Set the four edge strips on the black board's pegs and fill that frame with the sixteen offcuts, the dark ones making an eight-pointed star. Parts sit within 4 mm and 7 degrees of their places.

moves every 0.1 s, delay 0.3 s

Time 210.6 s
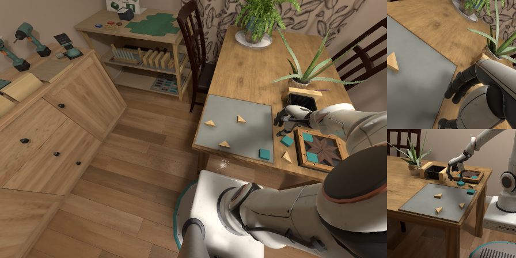C558 R609645343501600499528501596043t521534677i534598678m509599678r486557593l470555584e542527249

R456499515
R460500512
R463501510
R465500508
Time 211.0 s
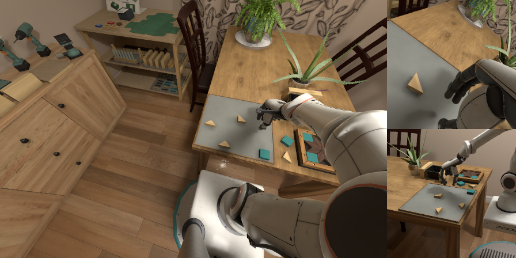C558 R591645351501600499528500596043t521534677i534598678m509599678r486557593l470555584e540528243

R465499507
R465499505
R465499504
R463500504
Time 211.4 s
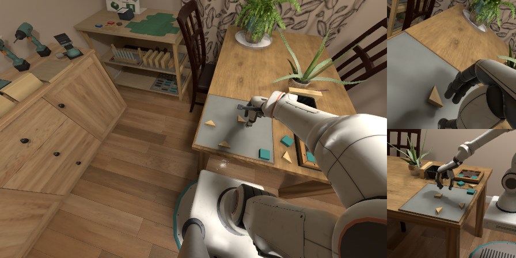C558 R573645356501600500528500596043t521534677i534598678m509599678r486557593l470555584e541528239

R459500503
R454500501500501501500
R450500499
R449502497
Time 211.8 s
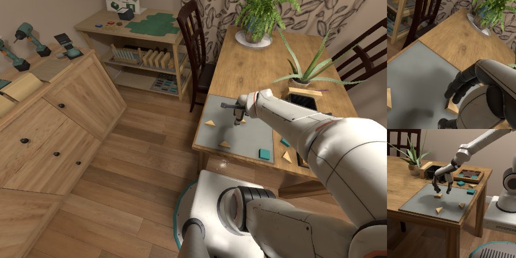C558 R558645358501600500528500596043t521534677i534598678m509599678r486557593l470555584e544528236

R453504495
R463508495
R475510497
R488507498
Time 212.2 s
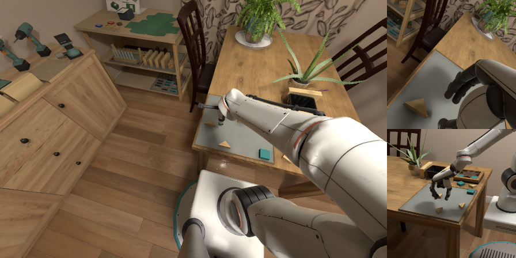C558 R537645358502600501529499596043t521534677i534598678m509599678r486557593l470555584e549528237

R497502499
hold
hold
hold
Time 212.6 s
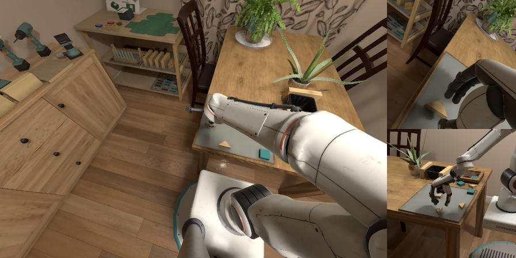C558 R527648357502600500529499596043t521534677i534598678m509599678r486557593l470555584e550528241

hold
R501500500
hold
hold
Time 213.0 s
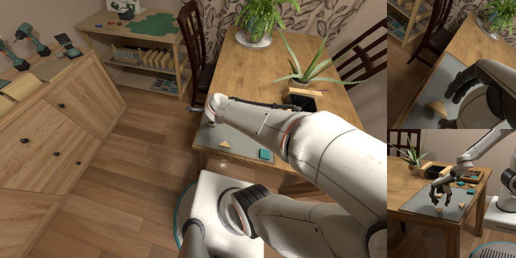C558 R527648357500600500529500596043t521534677i534598678m509599678r486557593l470555584e550528241

hold
R499504504
R497509509500501500500
R497514510t500501500
R497515509
R499514505
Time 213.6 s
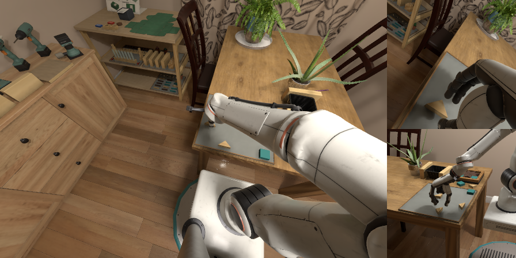C558 R527648358500600500529500596043t521534677i534598678m509599678r486557593l470555584e550527242

R501512501
R502509499
R501507499
R500504499
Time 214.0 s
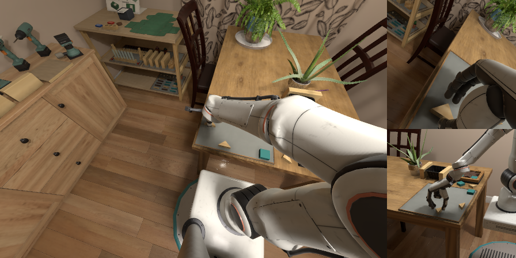C558 R526655361500600499529500596043t521534677i534598678m509599678r486557593l470555584e547527251

hold
hold
Rt500503500i500497500m500498500
Rt500505500i500495500m500496500
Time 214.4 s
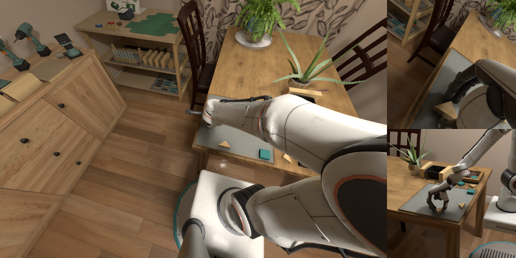C558 R526658361500600500529500596043t521534677i534598678m509599678r486557593l470555584e546527254

Rt500505500i500495500m500496500
Rt500505500i500495500m500496500
Rt500505500i500495500m500496500
Rt500504500i500495500m500496500
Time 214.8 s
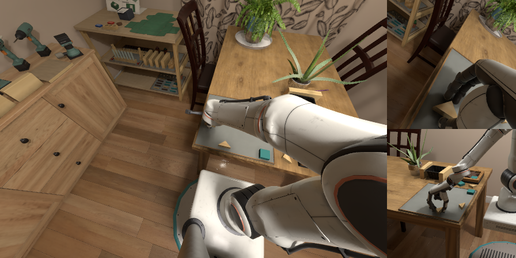C558 R526658361500600500529500596039t521536677i534596678m509597678r486557593l470555584e546527254

Rt500504500i500494500m500496500
Rt500505500i500494500m500496500
R501498500t499500500i500499500m500496501
R501493500t500504499i499497499m500499500
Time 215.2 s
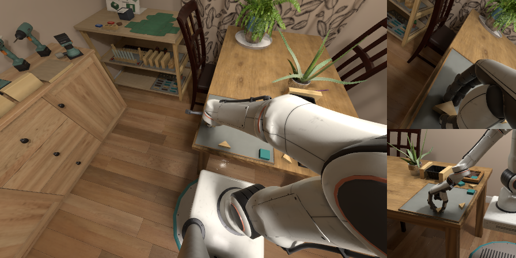C558 R526658361500600500529500596025t522543677i534589678m509591678r486557593l470555584e546527254

R501486500t501511497i499494498m500497498r500500498l500501498
R501477499t502516496i499492498m500495497r500500496l501501496
R501473498t502514496r500500496
R500481498t502515496i498491497m500494498r500500496l501501496
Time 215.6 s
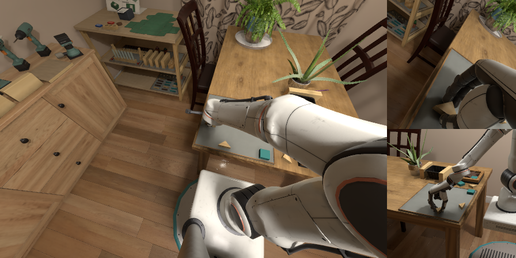C558 R526657361500600500529500596022t521544677i534586678m509588679r486557593l470555584e546527253

R500494499t502516495i498490496m499493497r500500496l501501497
Rt502518495i498489497m499492497r500501496l501501497
Rt502513497i498492498m500495498r500501496l500501497
R502499500r500501496l500501497
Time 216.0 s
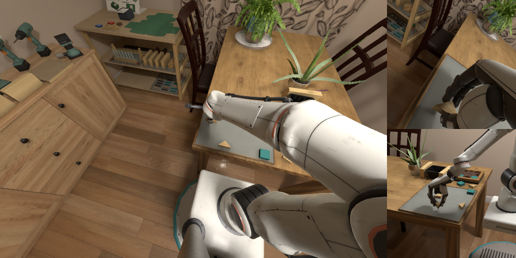C558 R526648361500600501529499596019t521547677i534586679m509588678r486557589l470556580e549527245

R511495501t502513496i498491497r499501496l500501497
R522491501r499501497l500501497
R536492501500500501500t502514496m500495498r499502498
R545495500t502516496i498490497m500494498r500502498l500501499
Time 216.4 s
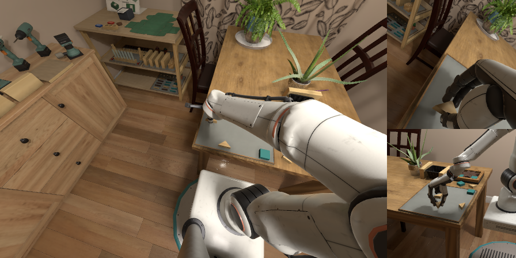C558 R526648361501600500529500596019t521546677i534586679m509587677r486558583l470558575e549527246

R550497499500499500500t502518494i498489496m500493497
R550499498t503519494r500501499
R548500497
R544500496
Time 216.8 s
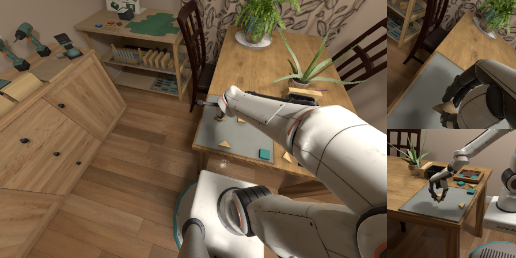C558 R540645361499600500529501596018t521546677i534585679m509587677r486560580l469559572e548528241

R540499494
R537498493
R536499492
R535500492
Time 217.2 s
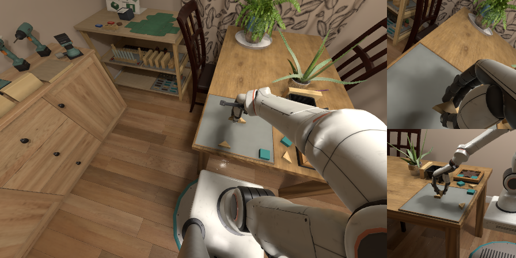C558 R560645360499600500528501596018t521547676i535585678m509587677r486561580l469560572e544528240

R536501491500499499500
R537500489
R539500487
R541501485
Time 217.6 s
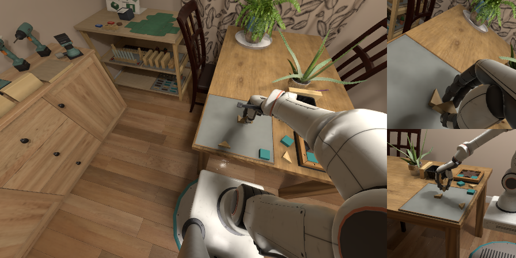C558 R576645358499600500528500596018t521547676i535585678m509587677r486561580l469560572e542528241

R544501482
R548500479
R548500477
R546501476499499498500
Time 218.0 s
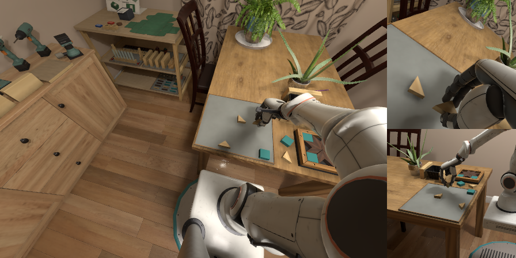C558 R592645352499600500527500596018t521547676i535585678m509587677r486561580l469560572e541527245

R545501473498499499500
R545499471
R543499470496500500500
R542500468495500500500
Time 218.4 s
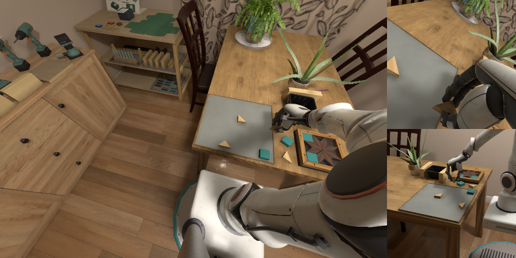C558 R612645343499600501527499596018t521547676i535585678m509587677r486561580l469560572e544527250

R541501466494499500500
R540500463494499500500t504518494i497488496
R537500462494500500500
R537501461494500500500
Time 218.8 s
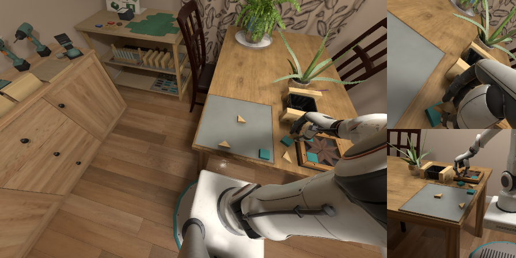C558 R631645330498600498526503596018t521547676i535585678m509587677r486561580l469560572e551527255

R534502461494499501500
R530502464
R522505473497500500500
R513509482
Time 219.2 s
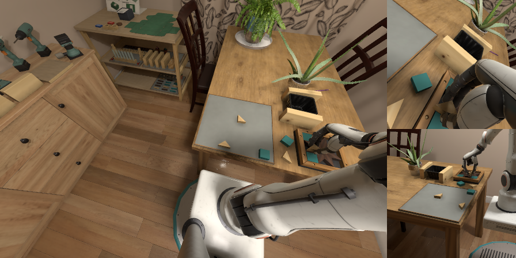C558 R648645313498600491525509596018t522547676i535585678m509587677r486561580l469560572e560528257

R506507492
R501502498t503512497i497491497m500496499
Rt503513497i497490497
hold
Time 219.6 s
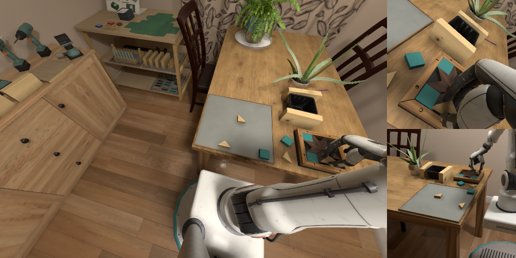C558 R658647300496599488525513596018t522547676i535585678m509587677r486561580l469560572e569530257

Ri498490497
Rt502513496
hold
R499499501
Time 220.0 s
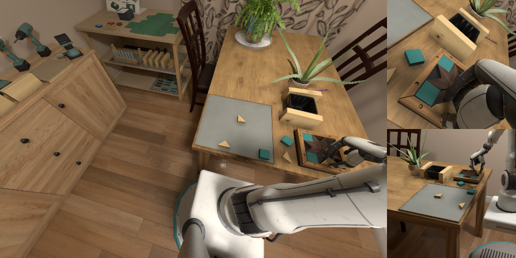C558 R659648300497599487525514596019t522546677i534586678m509587677r486561580l469560572e569530257

hold
R499499500
hold
hold
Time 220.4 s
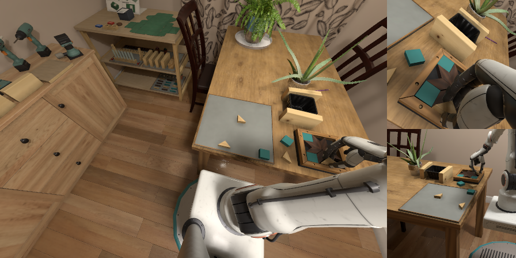C558 R658648300497599487525514596018t522546676i534586678m509587677r486561580l469560572e569530257

R501503500500499500500
R502506501
R501507501
R500505501501500500500
R500503501
R500501502
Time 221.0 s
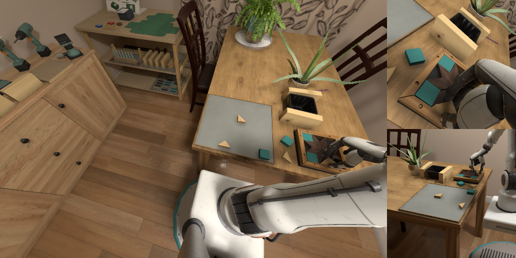C558 R659649300497599487524514596018t522546676i534586678m509587677r486561580l469560572e570530258

R501501502t502515496m500496498
R501501502502500500500t502517495i498490497m500495498
R500501500505500499500t503519494i498489496
R499502497508500498500
